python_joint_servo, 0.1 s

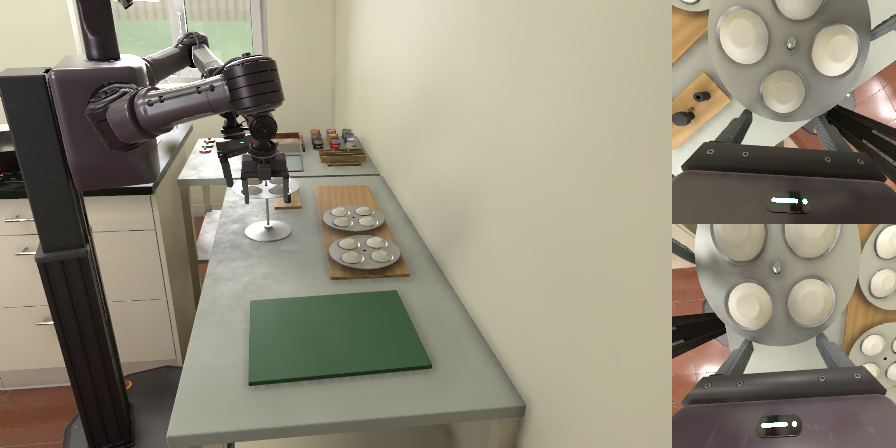R joints 111 39 -109 124 -66 8 99, 391 -83 996, 5 17 -99, 97 -24 0, 91. L joints 109 41 -106 131 -70 3 122, 365 85 997, 10 -15 -98, -85 -53 0, 90. Torso joints 757. Base. Camera 112 -1256 1474, 34 84 -42, 93 -37 1
right.servo_j([1.936, 0.686, -1.907, 2.168, -1.158, 0.143, 1.728])
right.gripper.move(0.091)
left.servo_j([1.902, 0.715, -1.843, 2.293, -1.214, 0.054, 2.133])
left.gripper.move(0.090)
torso.move(0.757)
base.move(0.000, 0.000, 0.000)

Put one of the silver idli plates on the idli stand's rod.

right.servo_j([1.858, 0.664, -1.975, 2.142, -1.076, 0.045, 1.682])
right.gripper.move(0.090)
left.servo_j([1.825, 0.691, -1.926, 2.260, -1.129, -0.064, 2.076])
left.gripper.move(0.089)
torso.move(0.758)
